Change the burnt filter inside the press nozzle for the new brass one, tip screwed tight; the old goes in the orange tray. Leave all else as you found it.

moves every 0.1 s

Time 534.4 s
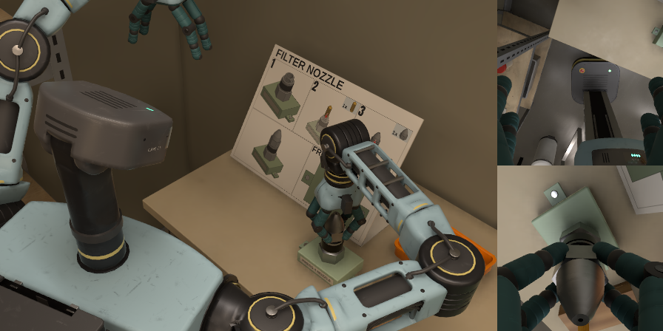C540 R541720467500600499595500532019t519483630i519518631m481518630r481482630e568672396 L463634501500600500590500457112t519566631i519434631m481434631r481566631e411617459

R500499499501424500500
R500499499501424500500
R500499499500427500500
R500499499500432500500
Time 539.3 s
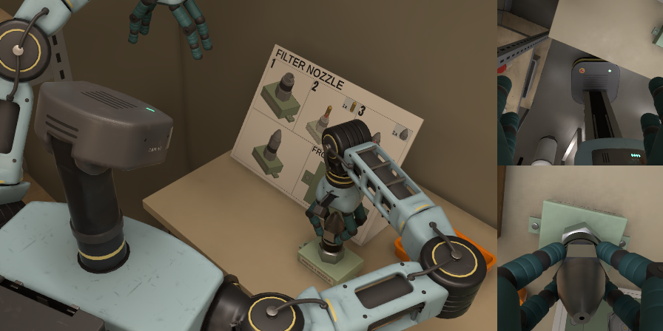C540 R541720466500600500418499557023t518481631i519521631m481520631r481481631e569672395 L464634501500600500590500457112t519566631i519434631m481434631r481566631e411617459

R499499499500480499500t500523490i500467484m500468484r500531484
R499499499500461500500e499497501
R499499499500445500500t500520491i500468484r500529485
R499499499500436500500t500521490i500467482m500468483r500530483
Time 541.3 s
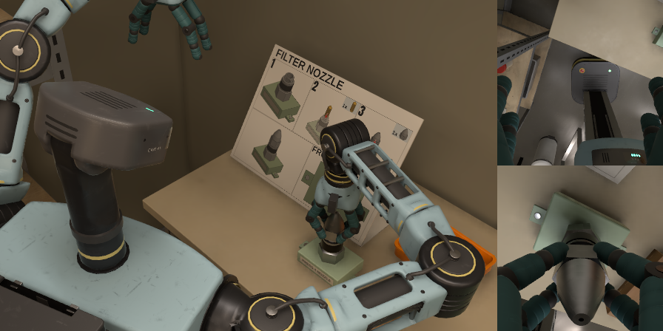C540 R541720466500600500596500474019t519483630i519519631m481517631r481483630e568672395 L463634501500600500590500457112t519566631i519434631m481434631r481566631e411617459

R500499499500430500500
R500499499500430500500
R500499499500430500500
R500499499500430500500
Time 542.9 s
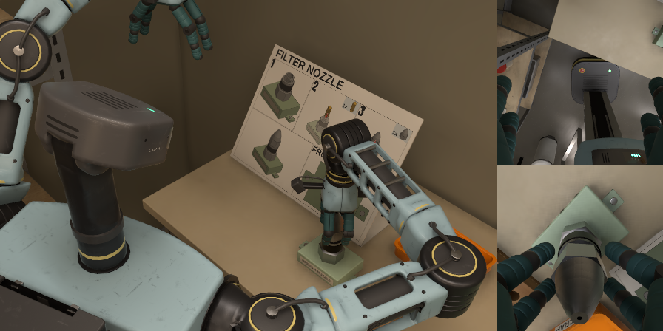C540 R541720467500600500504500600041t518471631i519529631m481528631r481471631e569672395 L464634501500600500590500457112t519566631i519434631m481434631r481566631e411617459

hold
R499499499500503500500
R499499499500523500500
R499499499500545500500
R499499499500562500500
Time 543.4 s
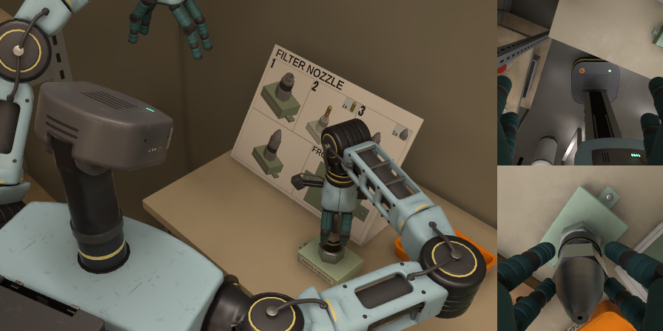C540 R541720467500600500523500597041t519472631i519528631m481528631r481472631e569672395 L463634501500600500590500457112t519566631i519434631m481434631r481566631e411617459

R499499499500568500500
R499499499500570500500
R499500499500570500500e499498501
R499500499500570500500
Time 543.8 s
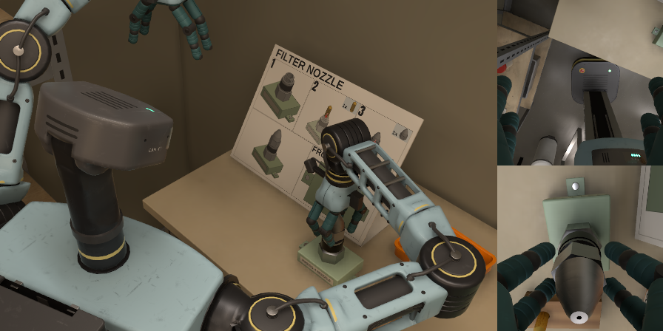C540 R541720466500600500578500563041t519472631i519528631m481528631r481472631e568672395 L463634501500600500590500457112t519566631i519434631m481434631r481566631e411617459

R499499499500570500500
R499499499500570500500
R499499499500570500500
R499500499500570500500
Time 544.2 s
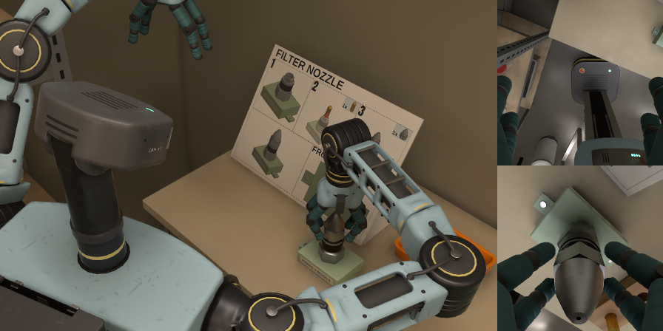C540 R541720466500600499598500481041t519472631i519528631m481528631r481472631e568672395 L463634501500600500590500457112t519566631i519434631m481434631r481566631e411617459

R499500500500570500500
R499499500500570499500e499498501
R499499500500570499500
R499499499500570500500
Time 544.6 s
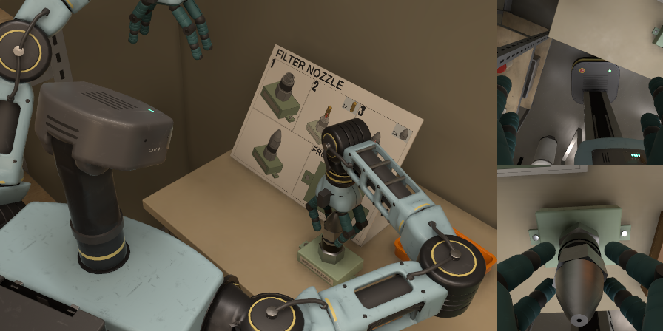C540 R541720467500600500557500418041t519472631i519528631m481528631r481472631e568671395 L464634501500600500590500457112t519566631i519434631m481434631r481566631e412617459

R499500499500570500500
R499500499500570500500
R499499499500570500500
R499499499500570500500e499497502
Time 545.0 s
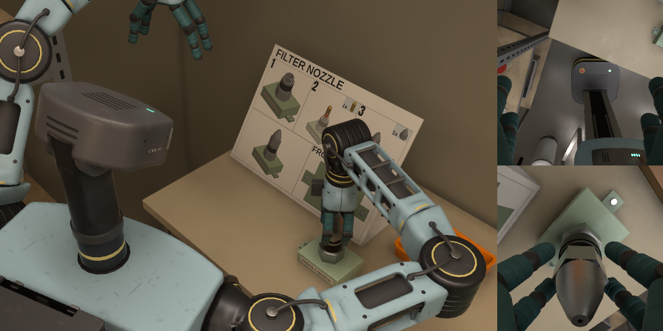C540 R541720467500600500484500401041t519472631i519528631m481528631r481472631e568672395 L464634501500600500590500457112t519566631i519434631m481434631r481566631e412617459

R499499499500570500500
R499499499500570500500
R499499499500570500500
R499499499500570500500
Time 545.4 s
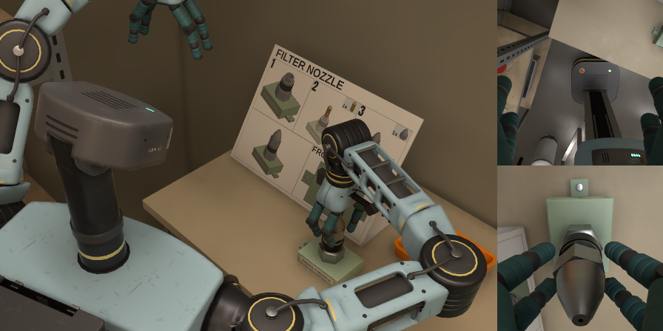C540 R541720466500600500420500441041t519472631i519528631m481528631r481472631e569671395 L463634501500600500590500457112t519566631i519434631m481434631r481566631e411617459

R499500499500570500500
R499500499500570500500
R499500500500568500500t500504500i500495500m500495500r500505500
R499499500500562500500e499498502
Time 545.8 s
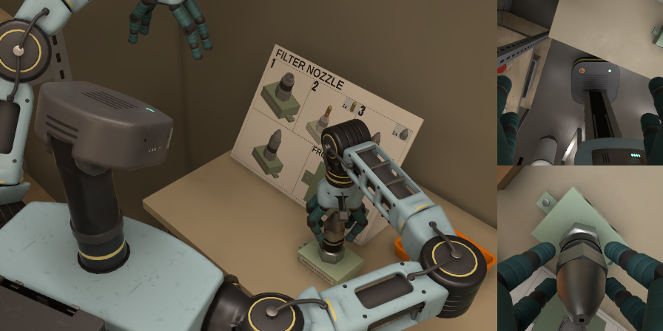C540 R541720466500600500400500504041t519472631i519528631m481528631r481472631e569671395 L463634501500600500590500457112t519566631i519434631m481434631r481566631e411617459

R499499499500552500500t500504500i500495500
R499499499500535500500t500504500i500495500m500495500r500505500
Rt500504500i500495500m500495500r500504500
Rt500504500i500495500r500504500
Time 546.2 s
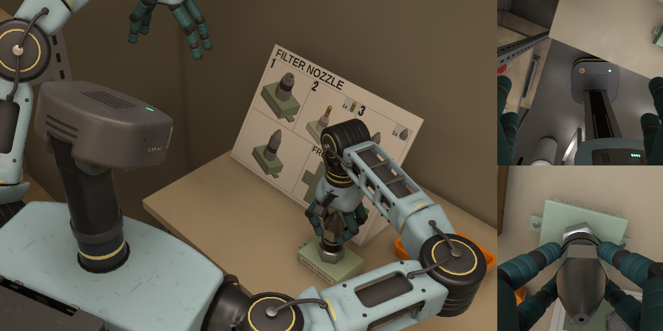C540 R541720466500600500417500556028t519478631i519522631m481522631r481478631e569671395 L463634501500600500590500457112t519566631i519434631m481434631r481566631e411617459

Rt500504500i500499500m500495500r500504500
Rt500504500m500501500r500504500
Rt500499500i500498499m500499500r500501500
Rt500509496i500481493m500483493r500516494
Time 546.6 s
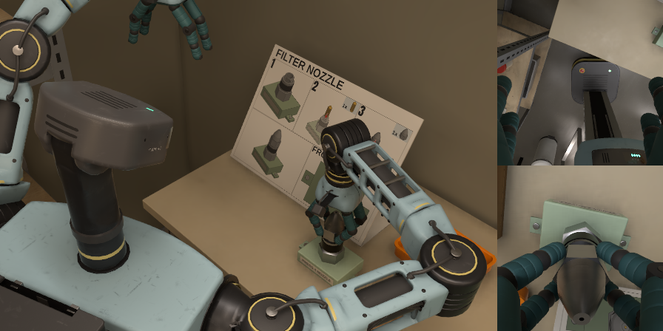C540 R541720466500600500418500557025t519480631i519521631m481521631r481480631e569671395 L463634501500600500590500457112t519566631i519434631m481434631r481566631e411617459

Rt500520491i500466483m500466483r500531484
Rt500527486i500458473m500458474r500540474
R500500499i500460474m500461475
Rm500462476
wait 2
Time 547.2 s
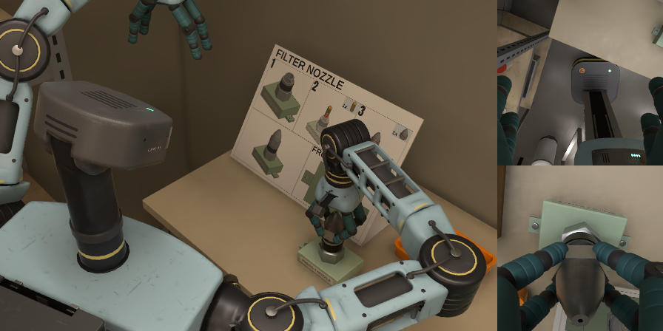C540 R541720467500600500418500557019t519483629i519518630m481517630r481482630e569671395 L463634501500600500590500457112t519566631i519434631m481434631r481566631e411617459

R500499499500481500500
R500499499500462500500
R500499499500444500500
R500499499500436500500
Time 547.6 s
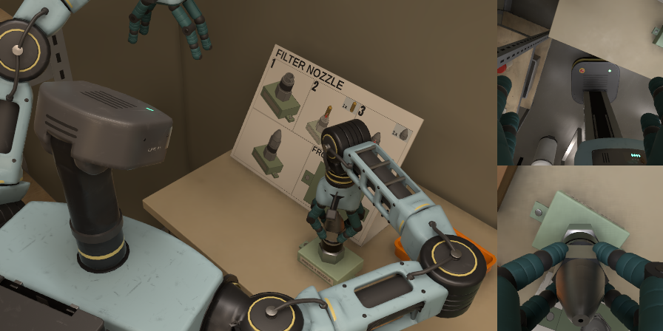C540 R541720467500600500402500520019t519483629i519518630m481517630r481482630e569671395 L463634501500600500590500457112t519566631i519434631m481434631r481566631e411617459

R500499499500432500500
R500499499500431500500
R500499499500431499500e499498501
R500499499500431499500
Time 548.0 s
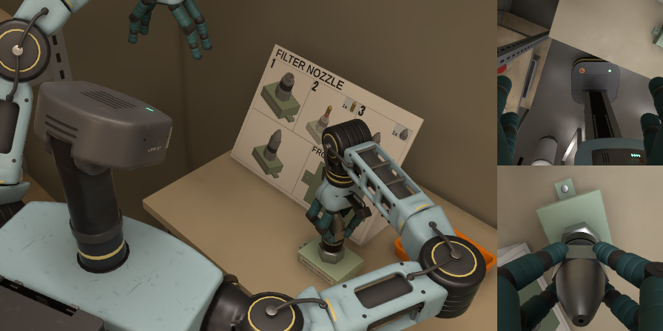C540 R541720467499600500415499448019t519483629i519518630m481517630r481482630e569672395 L463634501500600500590500457112t519566631i519434631m481434631r481566631e411617459

R500499499500430499500
R500499499500430500500
R500499499500430500500
R500499499500431500500
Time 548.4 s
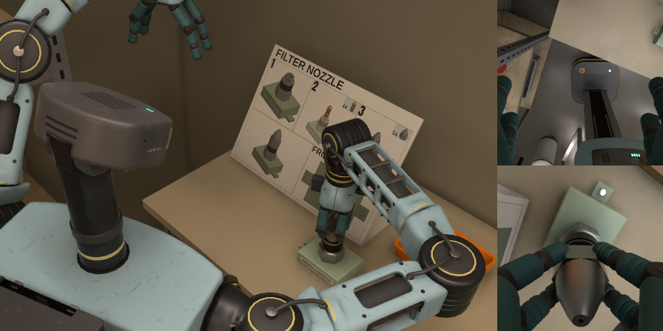C540 R541720467499600500475499403019t519483629i519518630m481517630r481482630e568672395 L463634501500600500590500457112t519566631i519434631m481434631r481566631e412617459

R500499499501431499500
R500499499501431500500e499498502
R500499499501430500500t499524489
R500499499500430500500
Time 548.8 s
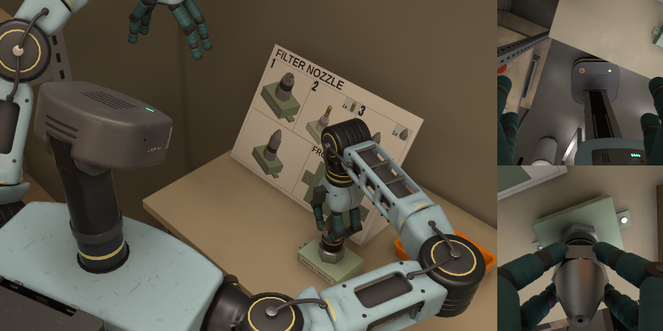C540 R541720467500600500549500413019t519483629i519518630m481517630r481482630e568671395 L463634501500600500590500457112t519566631i519434631m481434631r481566631e411617459

R500499499500430500500
R500499499500431500500
R500499499501431500500
R500499499501430500500
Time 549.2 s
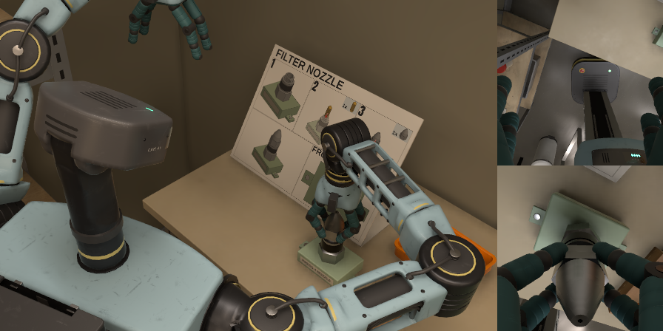C540 R541720466500600499596500471019t519483629i519518630m481517630r481482630e568672395 L463634501500600500590500457112t519566631i519434631m481434631r481566631e411617459

R500499499501430500500
R500500499500430500500e499498501
R500500499500431500500
R500499499500431500500
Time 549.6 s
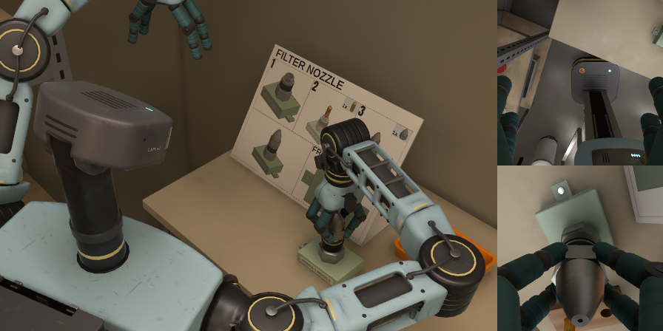C540 R541720466500600500589500545019t519483629i519518630m481517630r481482630e568672395 L463634501500600500590500457112t519566631i519434631m481434631r481566631e411617459

R500499499500434500500
R500499499500441500500
R500497499500458500500
R500495500
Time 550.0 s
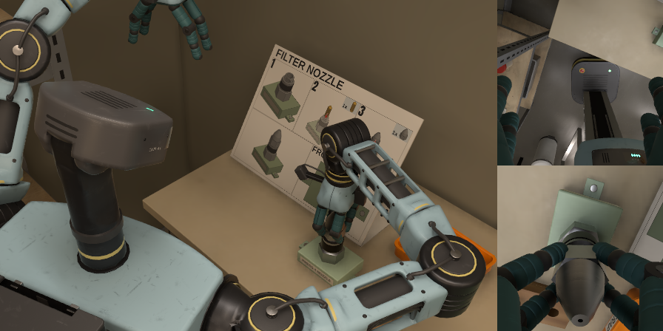C540 R541720466500600500551500586019t519483629i519518630m481517630r481482630e568672395 L463634501500600500590500457112t519566631i519434631m481434631r481566631e411617459

hold
hold
R499497499
hold
hold
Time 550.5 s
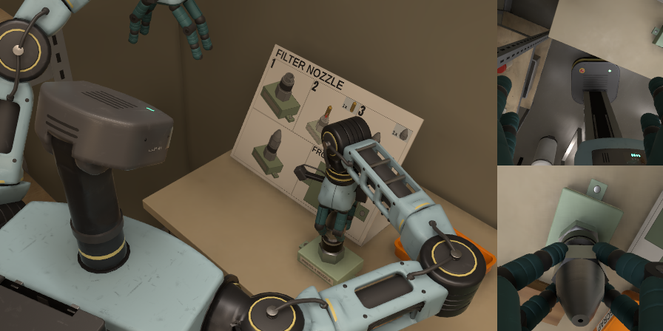C540 R541719467500600500544500590019t519483629i519518630m481517630r481482630e568671395 L464634501500600500590500457112t519566631i519434631m481434631r481566631e411617459

hold
R499493499
R499487499
R499480499
R498474500
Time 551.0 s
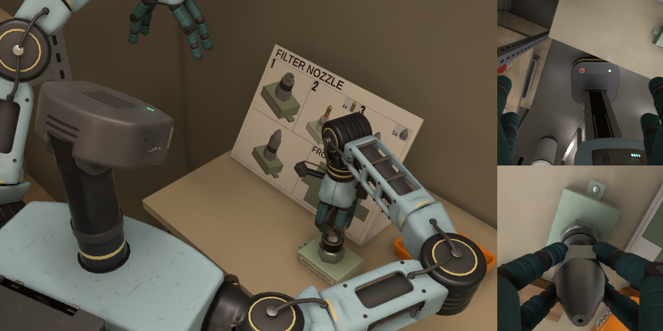C540 R541716467500600500544500590019t519483629i519518630m481517630r481482630e568670395 L464634501500600500590500457112t519566631i519434631m481434631r481566631e411617459

R494470504
R488469511
R477481522
R468495531
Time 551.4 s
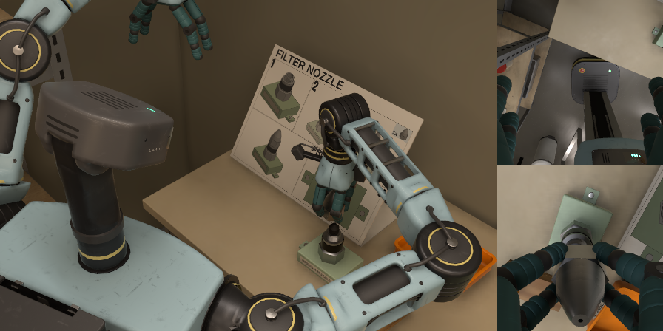C540 R539707470500600500544500590019t519483629i519518630m481517630r481482630e566667400 L464634501500600500590500457112t519566631i519434631m481434631r481566631e411617459

R462512538
R460525539
R461536537
R464543534
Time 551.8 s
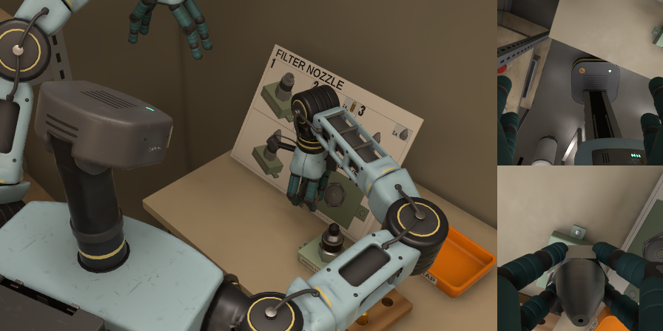C540 R527713482500600499544501590019t519483629i519518630m481517630r481482630e558669413 L463634502500600500590500457112t519566631i519434631m481434631r481566631e411617459

R469549529
R474553525
R480555518
R486553512
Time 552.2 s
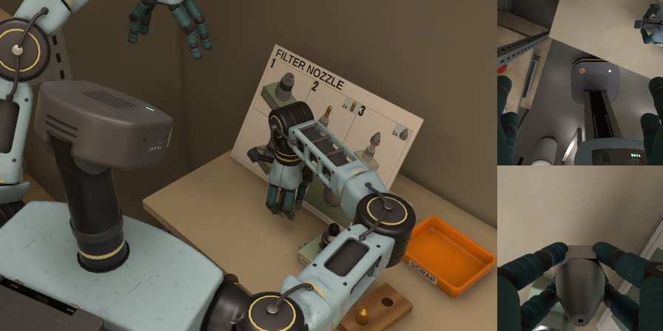C540 R519730491500600499544501590019t519483629i519518630m481517630r481482630e549675422 L463634502500600500590500457112t519566631i519434631m481434631r481566631e411616459

R492542506
R497529502
R499518499
R500511498i501460474m501462476r501539475
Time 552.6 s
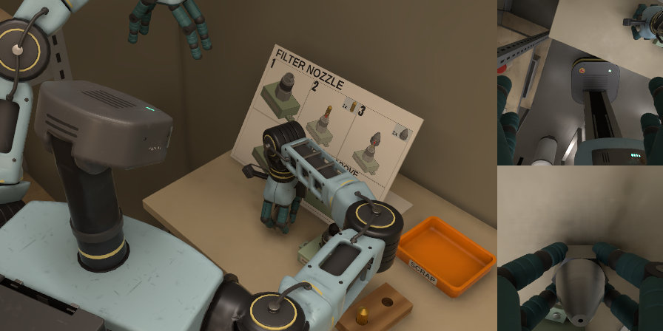C540 R517741493500600499544501590019t519483629i519518630m481517630r481482630e547680423 L463634502500600500590500457112t519566631i519434631m481434631r481566631e411616459

R500506499
hold
hold
hold
Ri501460474m501462476r501539475
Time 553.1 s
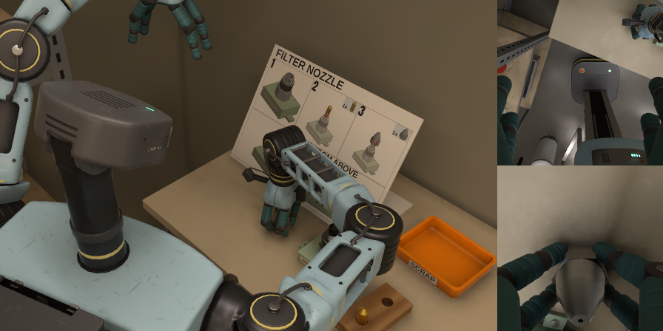C540 R517743493500600500544500590019t519483629i519518630m481517630r481482630e547681423 L463634501500600500590500457112t519566631i519434631m481434631r481566631e411616459

Rt499524489i501460474m501462476r501539475
R500499498i501460474m501462476r501539475
Ri501460474m501462476r501539475
Ri501460474m501462476r501539475
Ri501460474m501462476r501539475
Ri501460474m501462476r501539475
Ri501460474m501462476r501539475
Ri501460474m501462476r501539475
R500500499t499518493i501468483m501470484r501531483
Rt500506498i500488496m500489496r500512496
Rt500499500i500501500m500501500r500499500
Rt500497500i500503500m500503500r500497500
Rt500495500i500505500m500505500r500495500
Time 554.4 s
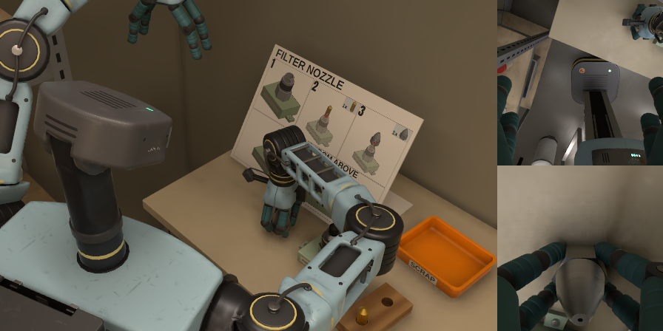C540 R517743493500600500544500590022t519481630i519520631m481519631r481481631e547681423 L463634501500600500590500457112t519566631i519434631m481434631r481566631e411617459

Rt500488501i500512500m500512500r500488500
Rt500487501i500514500m500514500r500487500
Rt500492501i500514500m500514500r500487500
Rt500498500i500510500m500506500r500490500
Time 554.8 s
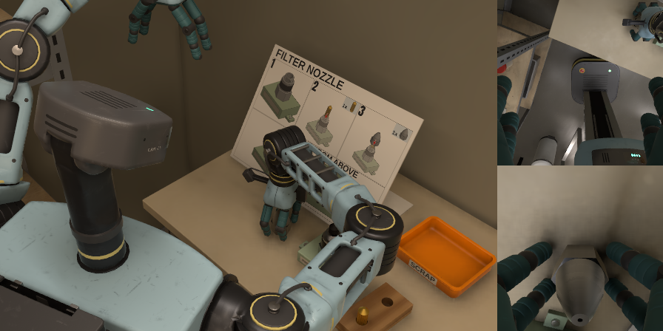C540 R517743493500600500544500590047t519468631i519531631m481532631r481469631e547681423 L463634501500600500590500457112t519566631i519434631m481434631r481566631e411617459

Ri500507500m500500501
Rt500503500i500495500m500494500r500505500
Rt500509499i500483498m500485498r500517498
Rt500515497i500472494m500475494r500528494
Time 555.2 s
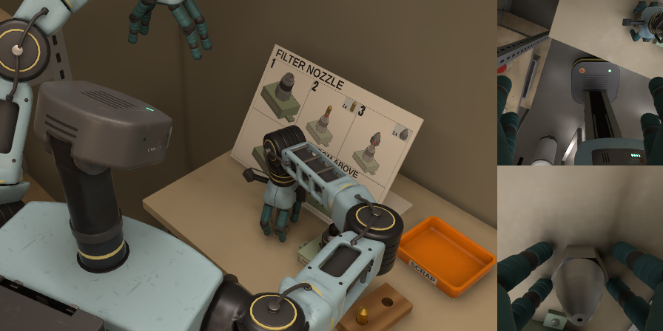C540 R517743493500600500544500590045t519471631i519532631m481530631r481469631e547681423 L463634501500600500590500457112t519566631i519434631m481434631r481566631e411617459

Rt500516496i500473493m500475493r500526493
Rt500493502i500508502m500509502r500492502
Rt500487502i500515503m500515503r500486503
Rt499486502i500517503m500518503r500484503
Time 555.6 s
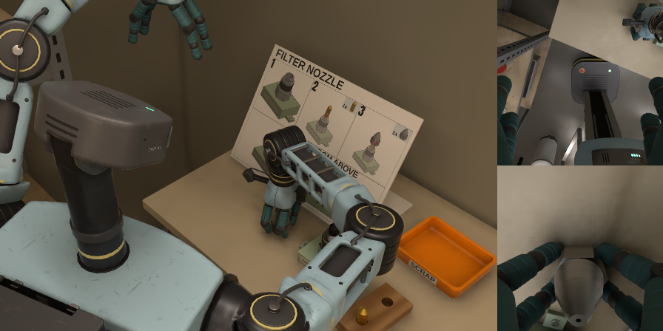C540 R517743493500600500544500590034t519474631i519525630m481524630r481475630e547681423 L463634501500600500590500457112t519566631i519434631m481434631r481566631e411617459

Rt499489501i500509501m500509501r500491501
Ri500502500m500502500r500498500
Ri500498500r500502500
Rt500499500m500498500
hold
Rt500501500
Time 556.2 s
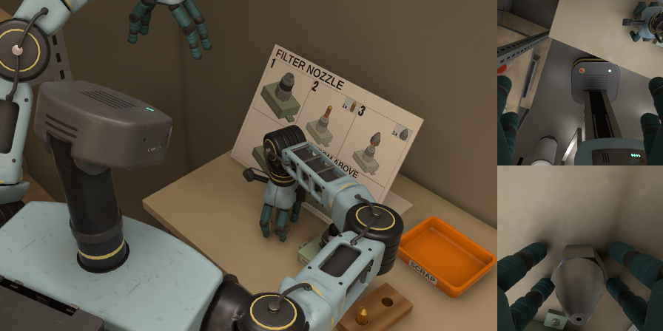C540 R517743493500600500544500590051t518464631i519532631m481532631r481468631e547681423 L463634501500600500590500457112t519566631i519434631m481434631r481566631e411617459

Rt500503500
Rt500504500
Rt501504500
Rt501504499r500502499
Ri500499499m500499499
hold
Rt499500500r500499500
R499499499i500499500
R500493499t500499501
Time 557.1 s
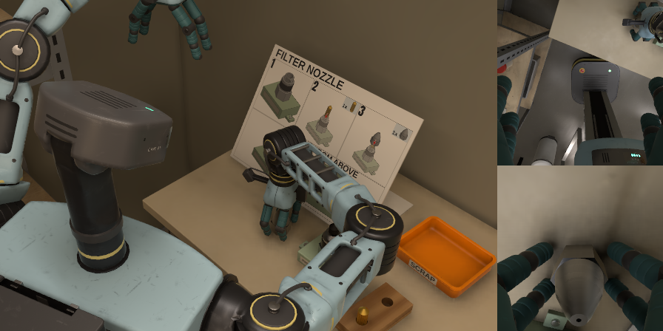C540 R517743493500600500544500590045t518470631i519531630m481530631r481470631e547681423 L463634501500600500590500457112t519566631i519434631m481434631r481566631e411617459

R500486499t500499501i500500501m500501501
R500477499
R500470498i500501500
R502461496
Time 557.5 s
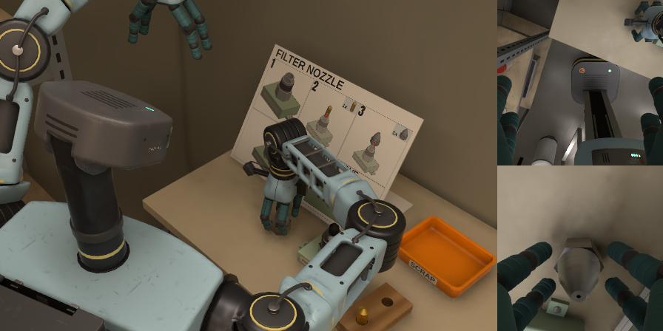C540 R517737493500600500544500590046t519469631i519531631m481531631r481469631e548679423 L463634501500600500590500457112t519566631i519434631m481434631r481566631e411617459

R506452492t500505500i500496500m500495500r500504500
R514447485t500508498i500488498m500488498r500511498
R522447477t500504499i500496500m500496499r500504500e521475481
R530451470t500510497i500486497m500486496r500514497
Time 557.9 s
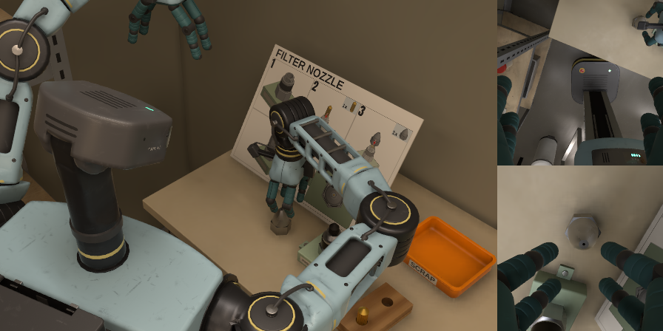C540 R521722489500600501544499590033t518475630i519524630m481524630r481475630e552672419 L463634502500600500590500457112t519566631i519434631m481434631r481566631e411617459

R536457464t500499501i500503501m500502501r500498501
R540464459t500498501i500503501m500503501
R543472457
R544481455
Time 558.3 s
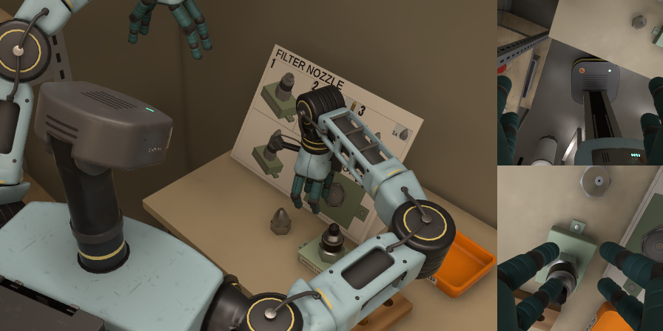C540 R532709478500600501544499590034t518474631i519525631m481525631r481475631e562667407 L463634501500600500590500457112t519566631i519434631m481434631r481566631e411617459

R543490457
R534500465
R523507476
R512509486
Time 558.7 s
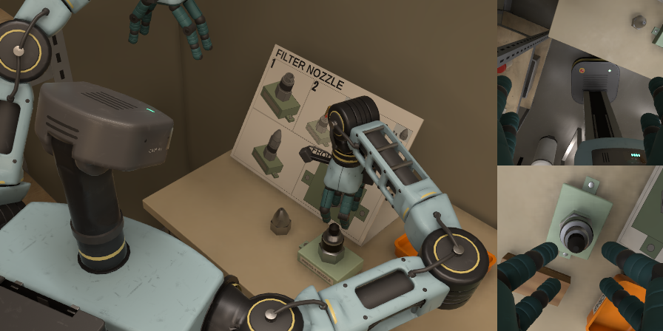C540 R543708467500600501544499590036t518474631i519526631m481526631r481474631e569668394 L464634501500600500590500457112t519566631i519434631m481434631r481566631e411617459

hold
hold
hold
hold
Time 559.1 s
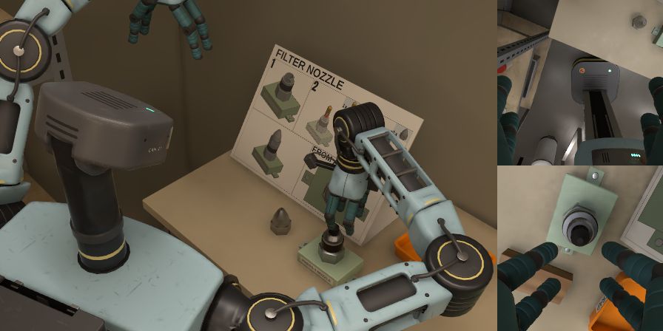C540 R545710464500600500544500590036t518474631i519526631m481526631r481474631e569668393 L463634501500600500590500457112t519566631i519434631m481434631r481566631e411617459

R499505499t500501500i500499500m500499500r500501500
R499511500t500504499i500493499m500494499r500506499
R499519500t500501500i500499500m500499500r500501500
R499523500t500505499i500493498m500493498r500507498
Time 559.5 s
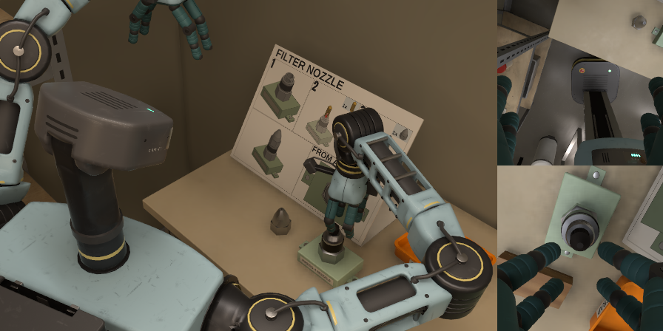C540 R545713464500600500544500590030t518476631i519523631m481523631r481477631e569669393 L463634501500600500590500457112t519566631i519434631m481434631r481566631e411617459

R499520499t500499500i500502500m500501500r500499500
R499514499
Rt500498501m500503501r500497501
R499503499
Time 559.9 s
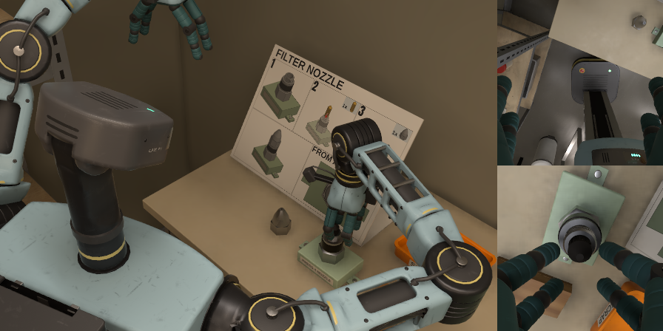C540 R545718464500600500544500590032t518476631i519524631m481524631r481476631e570671392 L464634501500600500590500457112t519566631i519434631m481434631r481566631e411617459

hold
Rt500506500i500495500m500495500r500505500
Rt500513500i500489500m500488500r500512500
Ri500489500
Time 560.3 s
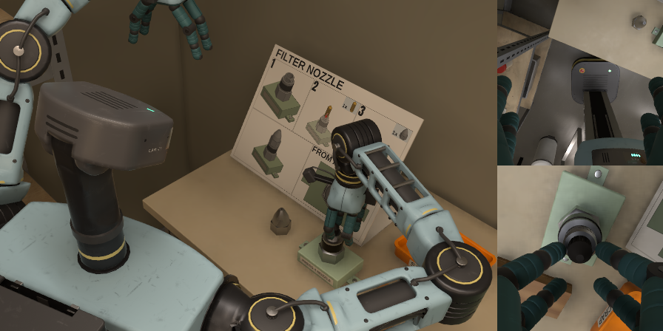C540 R545718464500600500544500590019t518483631i519518631m481518631r481482631e570672392 L463634501500600500590500457112t519566631i519434631m481434631r481566631e411617459

Rt500503499i500496499m500496499r500504499
Rt500510495i500484493m500485493r500515493
Rt500520489i500469483m500472484r500528484
Rt500526485i500462475m500466477r500534477
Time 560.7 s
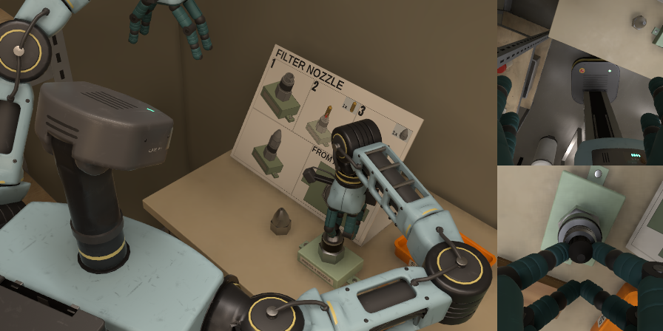C540 R546718464500600500544500590014t518486630i519515630m481505626r481495626e570672392 L464634501500600500590500457112t519566631i519434631m481434631r481566631e411617459

Rm500474481r500526481
Rt500526485i500461474m500473480r500527480
Rt500526486m500473481r500527481
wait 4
R498498500
hold
hold
R498490500
R498480500
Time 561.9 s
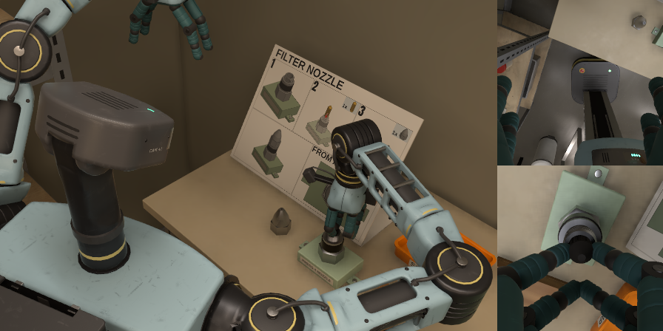C540 R546718464500600500544500590013t518487630i519515630m481505626r481495626e570671392 L464634501500600500590500457112t519566631i519434631m481434631r481566631e411617459

R498471500
R499466499
R507466499500503500500
R517470499500507500500
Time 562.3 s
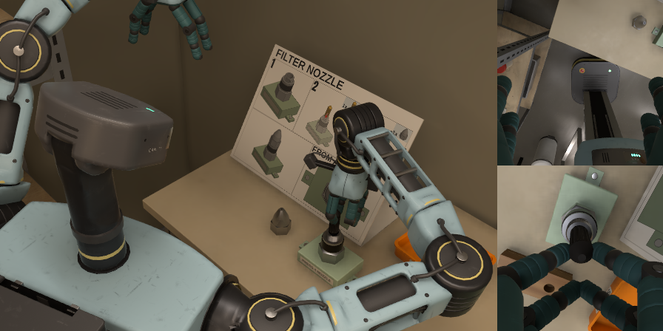C540 R546709465500600500545500590013t518487630i519515630m481505626r481495626e569668393 L463634501500600500590500457112t519566631i519434631m481434631r481566631e411617459

R534480499500513500500
R549492498500518500500
R559503498500521500500e504499488
R563512497500522500500
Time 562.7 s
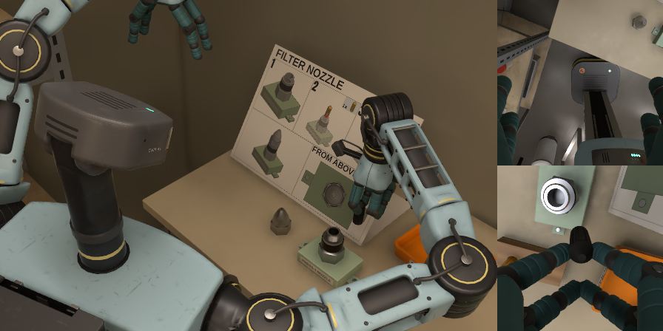C540 R559705464500600500559500581013t518487630i519515630m481505626r481495626e570667390 L463634501500600500590500457112t519566631i519434631m481434631r481566631e411617459

R564517497500522499500
R564521497500522499500
R563524497500522499500
R561526497501522499500
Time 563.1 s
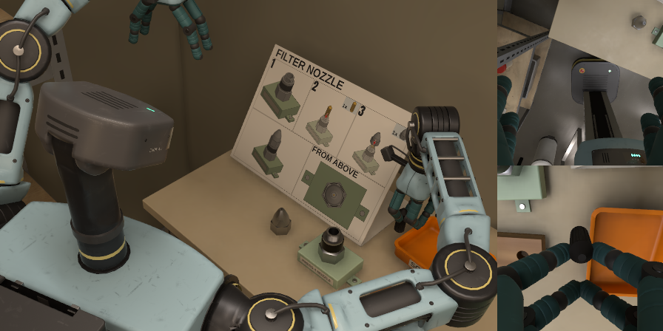C540 R580711463499600500576501564013t518487630i519515630m481505626r481495626e571668388 L464634501500600500590500457112t519566631i519434631m481434631r481566631e411617459

R559528497500521498500
R555528498500520498500t500525487i500461473
R544526498500516498500
R531520498501512498500
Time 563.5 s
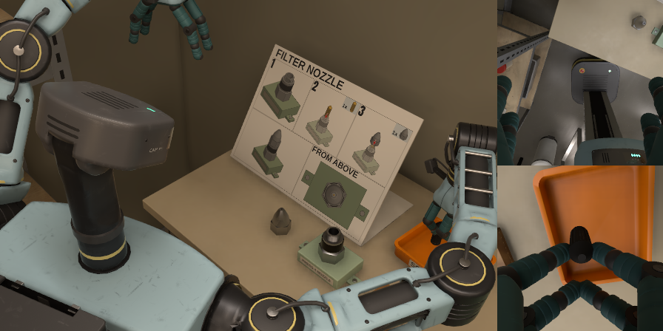C540 R598720463499600499589501546013t518487630i519515630m481505626r481495626e570671392 L464634501500600500590500457112t519566631i519434631m481434631r481566631e411617459

R517513498
hold
hold
hold
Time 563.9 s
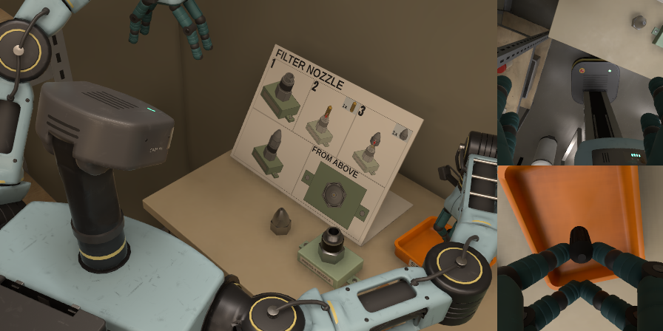C540 R602723462500600500591500541013t518487630i519515630m481505626r481495626e570672392 L464634501500600500590500457112t519566631i519434631m481434631r481566631e411617459

R499499500
R499499500500500500500
hold
hold
R498498499
